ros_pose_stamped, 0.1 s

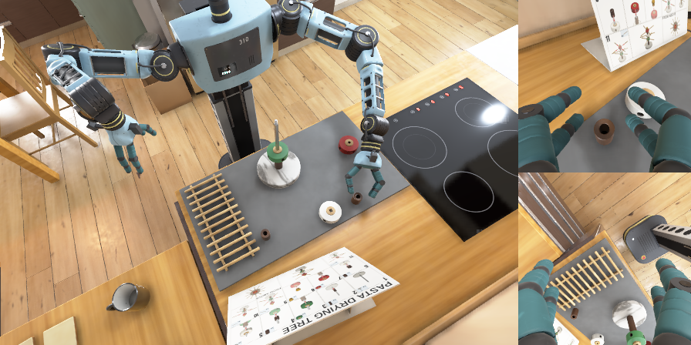R 315 -406 313, -1 1 -100, -84 55 1, 112, tips 19 -66 131, 19 66 131, -19 66 131, -19 -66 131. L 682 171 105, 65 -57 -50, -66 -75 0, 52, tips 19 34 131, 19 -34 131, -19 -34 131, -19 34 131. Base. Camera 886 -229 939, -46 14 -88, 44 89 -9
right_pose: {position: {x: 0.3146, y: -0.4065, z: 0.3127}, orientation: {x: 0.476, y: -0.880, z: -0.006, w: 0.003}}
right_gripper: {position: 0.1117}
right_thumb: {thumb_x: 0.0186, thumb_y: -0.0659, thumb_z: 0.1311}
right_index: {index_x: 0.0186, index_y: 0.0658, index_z: 0.1312}
right_middle: {middle_x: -0.0186, middle_y: 0.0657, middle_z: 0.1312}
right_ring: {ring_x: -0.0186, ring_y: -0.0658, ring_z: 0.1312}
left_pose: {position: {x: 0.6815, y: 0.1707, z: 0.1054}, orientation: {x: 0.809, y: -0.305, z: 0.470, w: 0.175}}
left_gripper: {position: 0.0516}
left_thumb: {thumb_x: 0.0186, thumb_y: 0.0340, thumb_z: 0.1315}
left_index: {index_x: 0.0186, index_y: -0.0338, index_z: 0.1309}
left_middle: {middle_x: -0.0186, middle_y: -0.0337, middle_z: 0.1309}
left_ring: {ring_x: -0.0186, ring_y: 0.0338, ring_z: 0.1309}
base: {forward: 0.0000, left: 0.0000, turn_left: 0.000}

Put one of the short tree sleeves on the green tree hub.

right_pose: {position: {x: 0.3150, y: -0.4066, z: 0.3126}, orientation: {x: 0.476, y: -0.880, z: -0.006, w: 0.003}}
right_index: {index_x: 0.0186, index_y: 0.0657, index_z: 0.1312}
right_ring: {ring_x: -0.0186, ring_y: -0.0657, ring_z: 0.1312}
left_pose: {position: {x: 0.6814, y: 0.1704, z: 0.0736}, orientation: {x: 0.811, y: -0.302, z: 0.470, w: 0.173}}
left_gripper: {position: 0.0520}
left_thumb: {thumb_x: 0.0186, thumb_y: 0.0334, thumb_z: 0.1310}
left_index: {index_x: 0.0186, index_y: -0.0338, index_z: 0.1308}
left_middle: {middle_x: -0.0186, middle_y: -0.0333, middle_z: 0.1307}
left_ring: {ring_x: -0.0186, ring_y: 0.0335, ring_z: 0.1307}
base: {forward: -0.0001, left: 0.0001, turn_left: 0.000}
